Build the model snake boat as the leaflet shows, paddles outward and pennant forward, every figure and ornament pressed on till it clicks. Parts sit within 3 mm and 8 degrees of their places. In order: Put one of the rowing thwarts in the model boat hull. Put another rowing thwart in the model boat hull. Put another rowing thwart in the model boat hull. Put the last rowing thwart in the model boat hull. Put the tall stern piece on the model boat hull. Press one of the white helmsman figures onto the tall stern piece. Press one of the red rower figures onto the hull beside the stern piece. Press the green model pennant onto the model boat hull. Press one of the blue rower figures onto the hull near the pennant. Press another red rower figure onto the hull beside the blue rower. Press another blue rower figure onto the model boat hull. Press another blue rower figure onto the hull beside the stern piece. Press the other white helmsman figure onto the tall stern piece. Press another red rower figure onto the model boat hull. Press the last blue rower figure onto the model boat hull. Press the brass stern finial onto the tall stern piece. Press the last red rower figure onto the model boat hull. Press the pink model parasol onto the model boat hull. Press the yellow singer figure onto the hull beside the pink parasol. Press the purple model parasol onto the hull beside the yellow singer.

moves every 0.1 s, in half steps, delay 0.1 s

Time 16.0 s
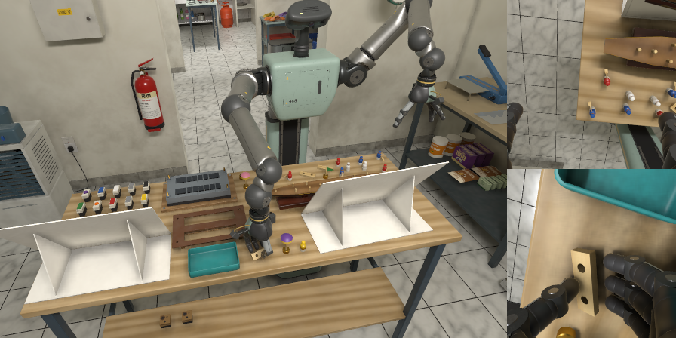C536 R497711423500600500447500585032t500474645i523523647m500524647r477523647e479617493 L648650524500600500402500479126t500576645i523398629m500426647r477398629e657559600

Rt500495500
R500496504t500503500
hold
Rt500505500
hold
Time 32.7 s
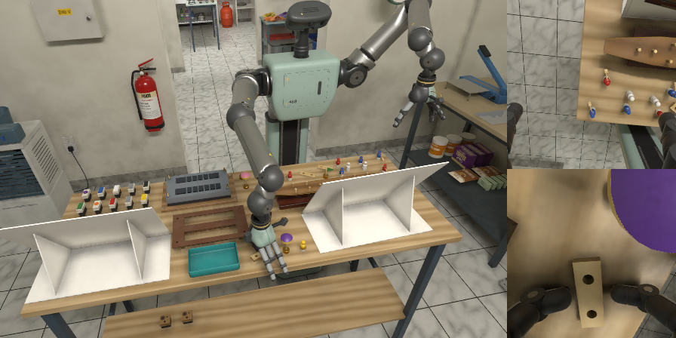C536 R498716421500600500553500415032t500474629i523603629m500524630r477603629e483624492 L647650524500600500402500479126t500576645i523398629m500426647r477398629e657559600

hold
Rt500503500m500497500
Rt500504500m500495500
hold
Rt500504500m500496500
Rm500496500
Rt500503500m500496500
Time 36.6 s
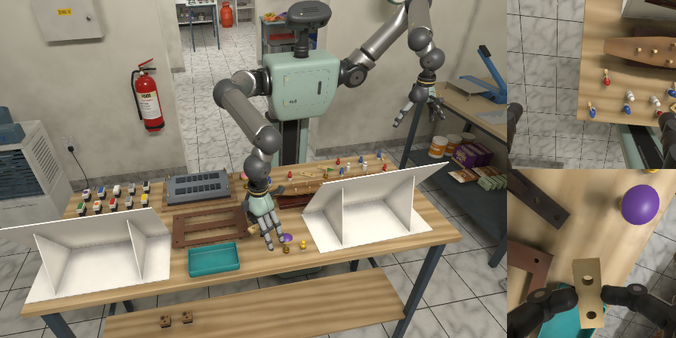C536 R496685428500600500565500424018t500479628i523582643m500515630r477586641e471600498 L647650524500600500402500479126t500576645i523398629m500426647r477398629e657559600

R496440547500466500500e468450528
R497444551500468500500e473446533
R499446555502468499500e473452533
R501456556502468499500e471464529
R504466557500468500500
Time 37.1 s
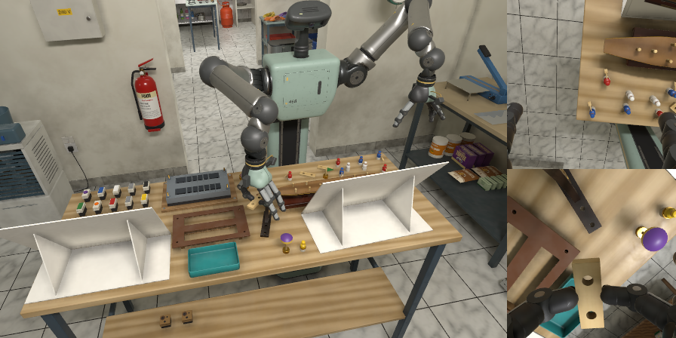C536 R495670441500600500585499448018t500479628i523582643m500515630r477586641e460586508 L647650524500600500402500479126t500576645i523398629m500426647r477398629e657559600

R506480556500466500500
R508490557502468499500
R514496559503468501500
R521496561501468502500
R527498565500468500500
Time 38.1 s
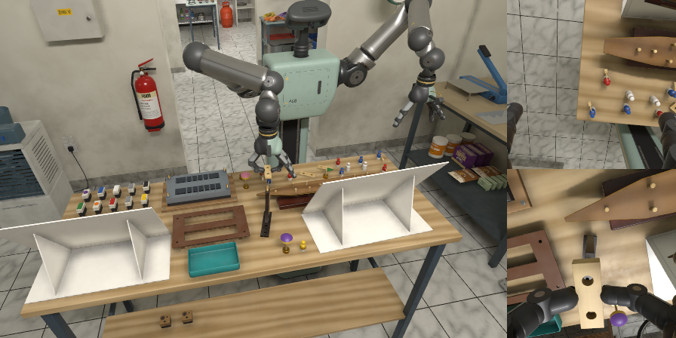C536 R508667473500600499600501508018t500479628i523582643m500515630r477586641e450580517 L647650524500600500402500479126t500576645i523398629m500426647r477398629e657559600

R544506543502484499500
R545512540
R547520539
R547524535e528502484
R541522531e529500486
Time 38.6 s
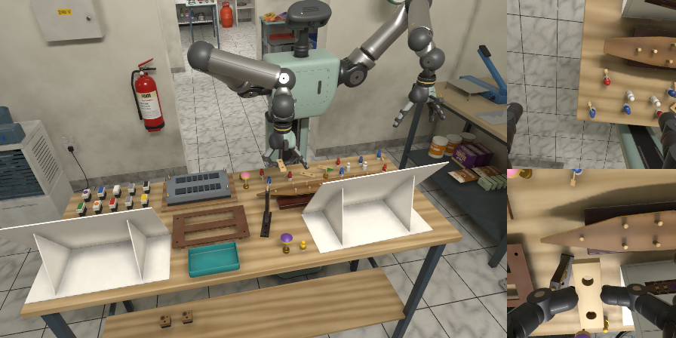C536 R520670484499600500598501518018t500479628i523582643m500515630r477586641e456580514 L647650524500600500402500479126t500576645i523398629m500426647r477398629e657559600

R534516525
R524510516
R515506509
hold
R499500503499500498500
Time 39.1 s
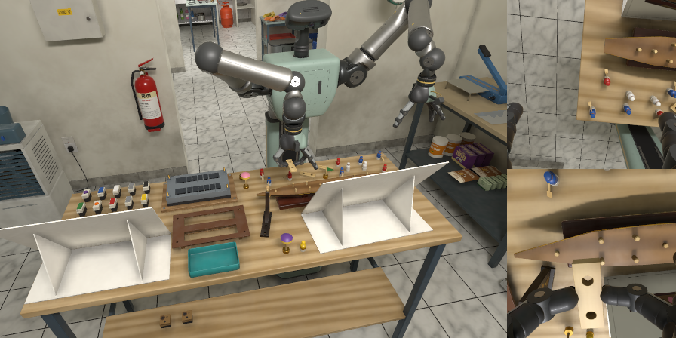C536 R528674488500600500598500518018t500479628i523582643m500515630r477586641e460580512 L648650524500600500402500479126t500576645i523398629m500426647r477398629e657559600

hold
hold
hold
hold
R500498500
R499498498
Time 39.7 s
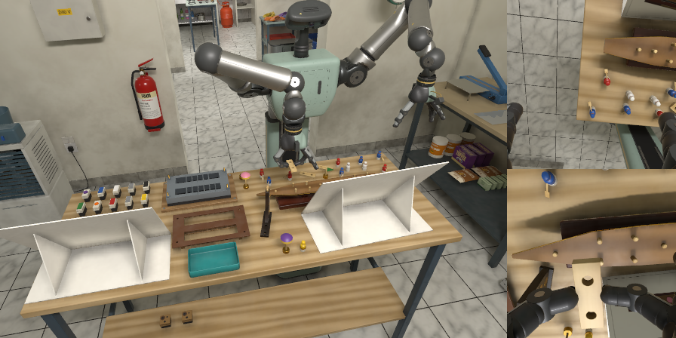C536 R528674488500600500598500518018t500479628i523582643m500515630r477586641e460580512 L648650524500600500402500479126t500576645i523398629m500426647r477398629e657559600

hold
hold
hold
R500504504
R502510506
R507520506
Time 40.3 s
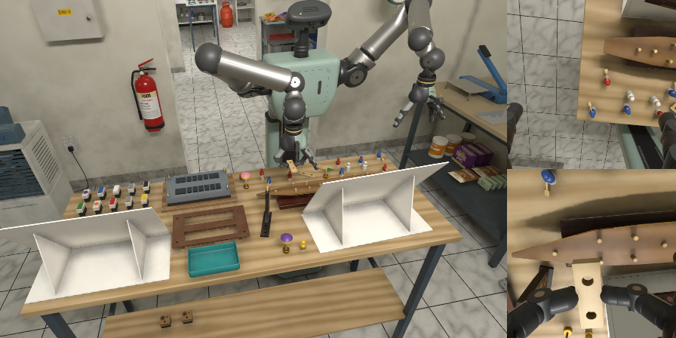C536 R528675488500600500598500518018t500479628i523582643m500515630r477586641e460581511 L648650524500600500402500479126t500576645i523398629m500426647r477398629e657559600

R511530506
R512540508499500503500
R512548508
R509554507498500501500e522522480
R504550505
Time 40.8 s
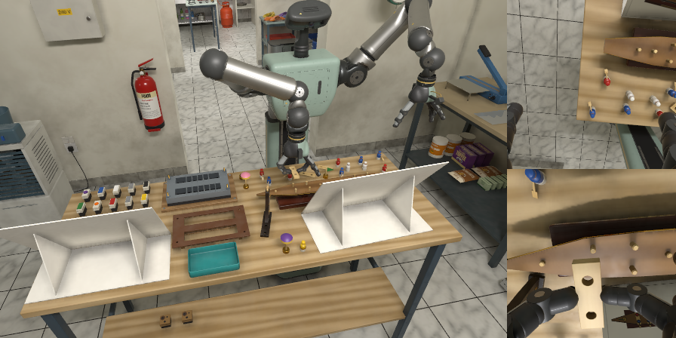C536 R531686489499600500598501518018t500479628i523582643m500515630r477586641e465586506 L648650524500600500402500479126t500576645i523398629m500426647r477398629e657559600

R502544504498500501500
R497536503
R496524502
R498514501
R499506503
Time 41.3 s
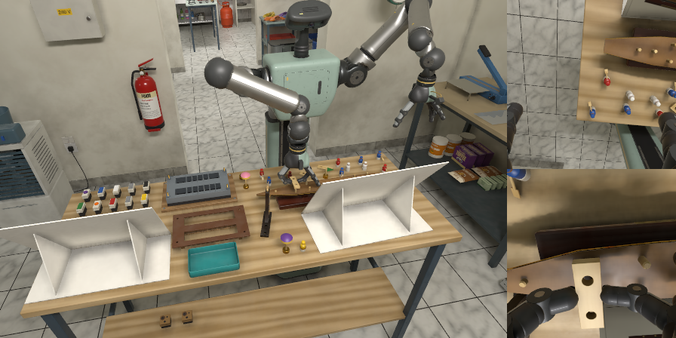C536 R531696490498600499598502518018t500479628i523582643m500515630r477586641e467591503 L648650524500600500402500479126t500576645i523398629m500426647r477398629e657559600

hold
hold
hold
R498500501
hold
R500502500
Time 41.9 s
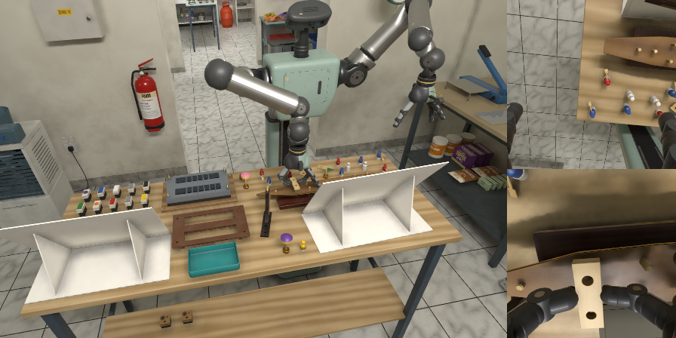C536 R531696490498600499598502518018t500479628i523582643m500515630r477586641e467591503 L648650524500600500402500479126t500576645i523398629m500426647r477398629e657559600

R501504502499500498500
R499506503
R496506502501500497500
R498504501
R498502501
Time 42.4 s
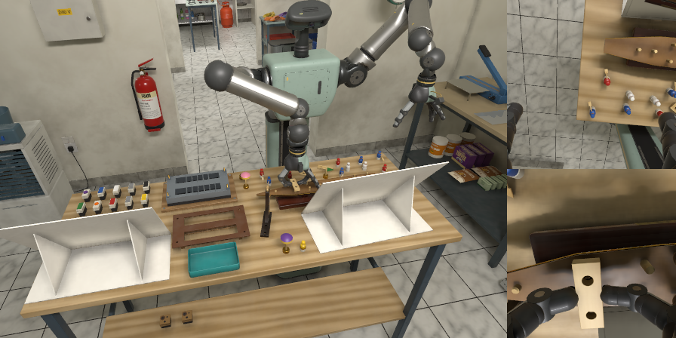C536 R531698490500600499598500518018t500479628i523582643m500515630r477586641e466592503 L648650524500600500402500479126t500576645i523398629m500426647r477398629e657559600

hold
hold
hold
Rt500505498i500501499m500493497
Rt500508497i500499500m500489495
R499500503i500498501r500499501
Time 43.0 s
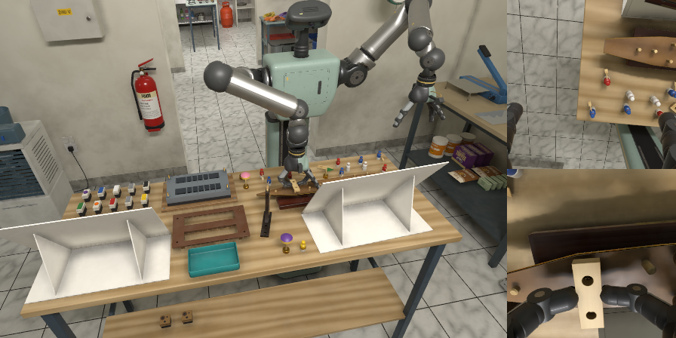C536 R532698490500600499598500518017t500480628i523582643m500515630r477586641e466592503 L648650524500600500402500479126t500576645i523398629m500426647r477398629e657559600

Ri500497501m500488494r500498501
Ri500497501r500499500
R498500501i500497501r500501499
Ri500498501r500499500
R499502503r500496502
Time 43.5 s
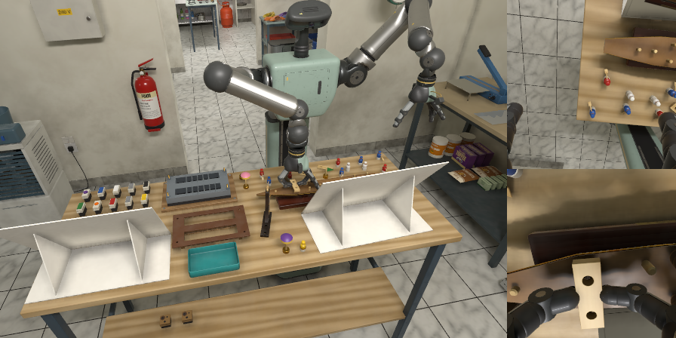C536 R532699490500600499598500518016t500480629i523579644m500515630r477586642e466593502 L648650524500600500402500479126t500576645i523398629m500426647r477398629e657559600

hold
hold
Rr500497501
hold
hold
Ri500498501m500490495r500497501
Rt500506498m500491496
Rt500505498
Rm500492496
hold
Rt500504498m500493497
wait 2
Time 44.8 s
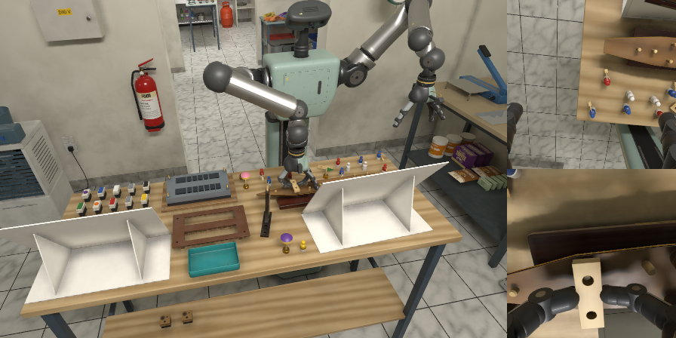C536 R532699490500600499598500518017t500480629i523579644m500515630r477579644e466593502 L648650524500600500402500479126t500576645i523398629m500426647r477398629e657559600

hold
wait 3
Rt500502499i500499501m500497498
Rt500501500i500500501m500499500r500500501
Rt500499500i500499500m500500501r500500501
Rt500500499i500500499m500499500r500499500
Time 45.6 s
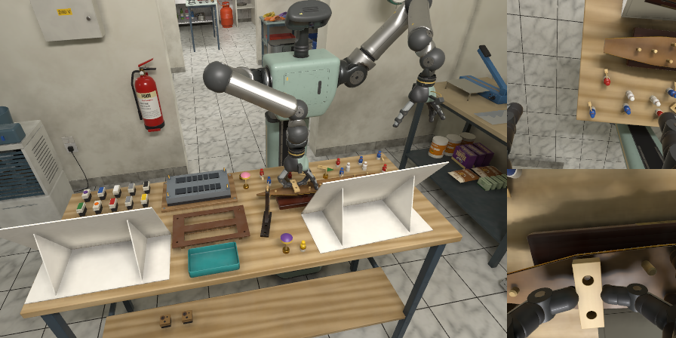C536 R531699490500600499598500518019t500480629i523580645m500516631r477580645e466593503 L647650524500600500402500479126t500576645i523398629m500426647r477398629e657559600

Rt500500499i500501499m500499499r500501499
Rt500501500i500499500
Ri500500501r500499500
Ri500499501r500499500
Rm500498499
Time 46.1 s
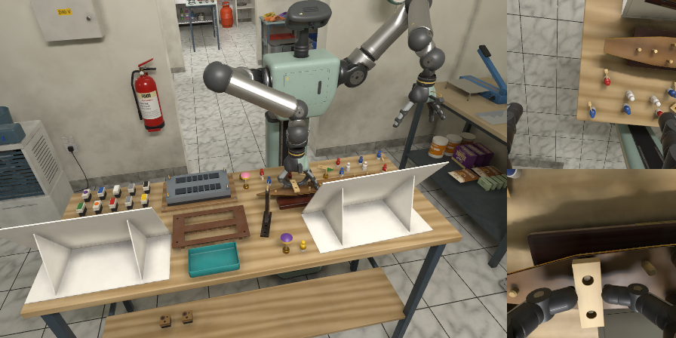C536 R532699490500600499598500518019t500479629i523580644m500516631r477580644e466593502 L648650524500600500402500479126t500576645i523398629m500426647r477398629e657559600

hold
Rt500502500r500499501
Rt500502499
Ri500498500m500497499r500498501
hold
hold
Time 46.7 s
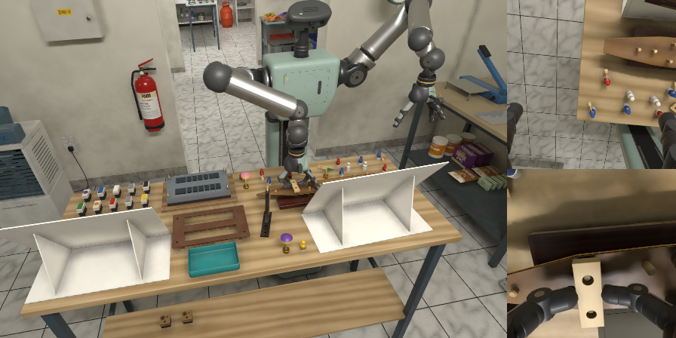C536 R532699490500600499598500518019t500479629i523580644m500516631r477580644e466593502 L648650524500600500402500479126t500576645i523398629m500426647r477398629e657559600

R498502501500500500500t500502499i500498501
hold
R498502501500500496500
R498504501501500493500r500498501
R496506502501500493500m500497498
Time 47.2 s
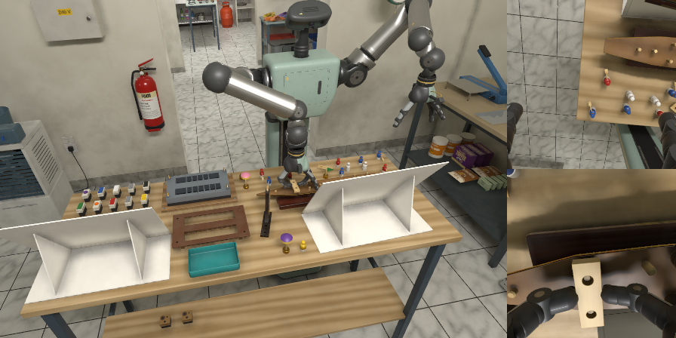C536 R532699490503600500598497518018t500479629i523579644m500516631r477579644e463594503 L648650524500600500402500479126t500576645i523398629m500426647r477398629e657559600

R496504502501500493500i500498501
R499502503500500494500
R499502503
Rt500503499
R498500501500500500500
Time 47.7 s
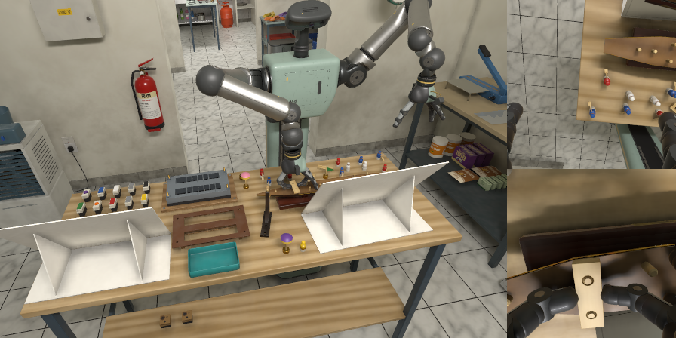C536 R532700490508600500598492518018t500479629i523579644m500515630r477579644e460596503 L647650524500600500402500479126t500576645i523398629m500426647r477398629e657559600

Rm500496499
Ri500499501
Rt500500499m500498499
Rt500496499m500502498
Rt500494500i500507497m500506498r500508496
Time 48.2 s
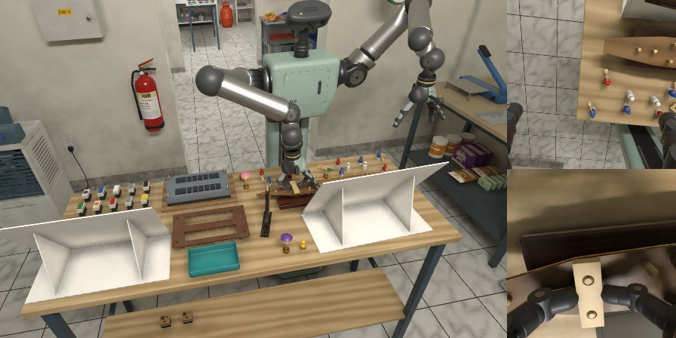C536 R531700490509600501598491518019t500479629i523579644m500516631r477579644e459596503 L648650524500600500402500479126t500576645i523398629m500426647r477398629e657559600

Rt500494500i500518489m500507499r500513493
Rt500496500i500520487r500519488
Rt500499500i500517488m500503501r500514491
Rt500501500r500510493
Rm500501501r500507495
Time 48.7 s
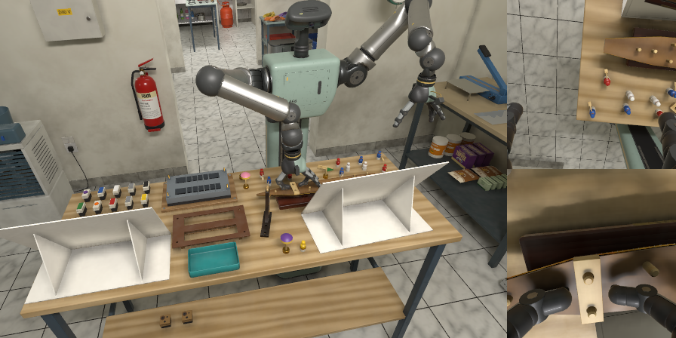C536 R531700490508600501598492518031t500474628i523600631m500523630r477597634e460596503 L648650524500600500402500479126t500576645i523398629m500426647r477398629e657559600

Rt500501501
hold
Rr500501499
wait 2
R499490503
R499480503501500502500r500502498
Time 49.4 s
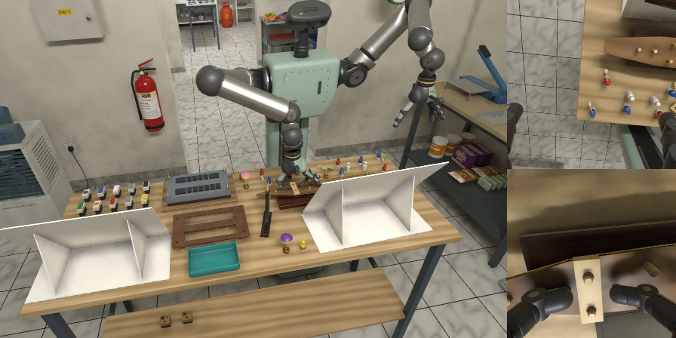C536 R531700490508600501598492518030t500475629i523602629m500523630r477601631e460596503 L648650524500600500402500479126t500576645i523398629m500426647r477398629e657559600

R499462503e506474508
R501446502499500503500t500498500m500502500e506464515
R496430502500498504500t500495500m500506500e504458520
R491418504500498506500t500491500m500509500
R483412505500498506500t500489505m500511505
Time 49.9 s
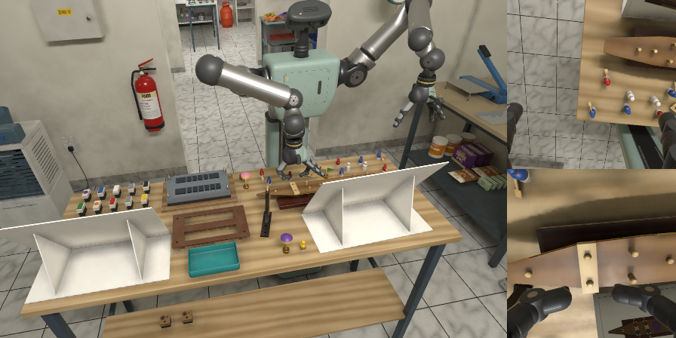C536 R531684490505600501598495519038t500471629i523602629m500528630r477601631e459586508 L648650524500600500402500479126t500576645i523398629m500426647r477398629e657559600

R472414505499498507500t500490507m500510508
R470428506
R472444505500500504500t500496504e487472527
R478464505e493478520
R486478503
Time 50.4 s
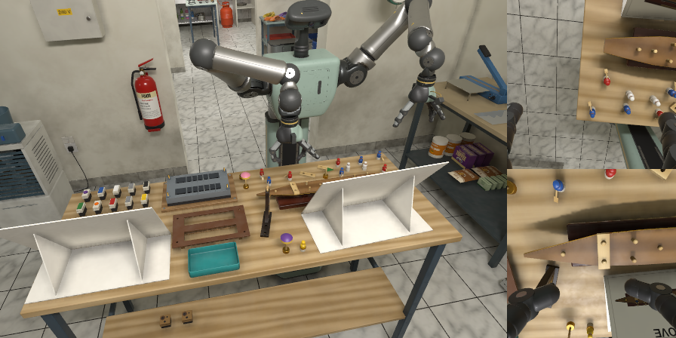C536 R524667491501600500598499520059t500461637i523602629m500538638r477601631e455577516 L647650524500600500402500479126t500576645i523398629m500426647r477398629e657559600

R493490503
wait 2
Rt500499500
hold
B500496500
B499490500
